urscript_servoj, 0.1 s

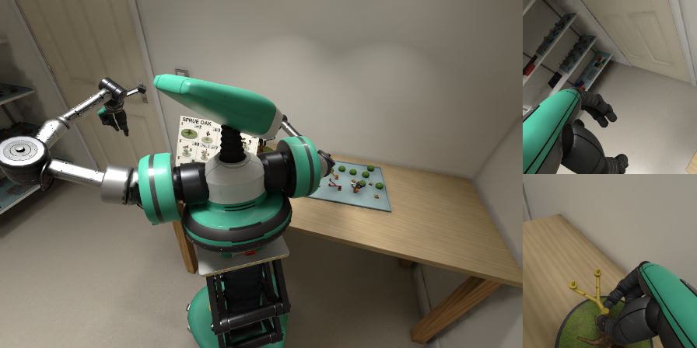R joints 50 42 -33 82 57 -61 31, 643 -243 92, 2 39 -92, 100 -8 -1, 2, tips 15 34 124, 16 57 126, 7 45 63, -11 43 56, -22 42 51. L joints -8 110 35 115 82 -83 67, 474 369 331, 0 0 -100, -85 -53 0, 45, tips 15 -16 124, 24 -76 125, 6 -77 125, -10 -40 66, -21 -39 59. Torso joints 242. Base. Camera -513 91 835, 74 -23 -63, -28 -96 3
servoj([0.8746, 0.7361, -0.5809, 1.4345, 0.9938, -1.0602, 0.5379]) # right
rq_move(250) # right
set_thumb([0.015, 0.034, 0.124]) # right
set_index([0.016, 0.057, 0.126]) # right
set_middle([0.007, 0.045, 0.063]) # right
set_ring([-0.011, 0.043, 0.056]) # right
set_little([-0.022, 0.042, 0.051]) # right
servoj([-0.1310, 1.9221, 0.6073, 2.0029, 1.4253, -1.4557, 1.1648]) # left
rq_move(134) # left
set_thumb([0.015, -0.016, 0.124]) # left
set_index([0.024, -0.076, 0.125]) # left
set_middle([0.006, -0.077, 0.125]) # left
set_ring([-0.010, -0.040, 0.066]) # left
set_little([-0.021, -0.039, 0.059]) # left
set_torso([0.242])
set_base([0.000, 0.000, 0.0000])

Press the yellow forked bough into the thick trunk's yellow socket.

servoj([0.8747, 0.7359, -0.5796, 1.4328, 0.9993, -1.0606, 0.5322]) # right
rq_move(255) # right
set_thumb([0.014, 0.046, 0.120]) # right
set_index([0.018, 0.044, 0.121]) # right
set_ring([-0.011, 0.043, 0.055]) # right
servoj([-0.1313, 1.9237, 0.6079, 2.0019, 1.4263, -1.4555, 1.1649]) # left
set_base([0.000, 0.000, -0.0002])
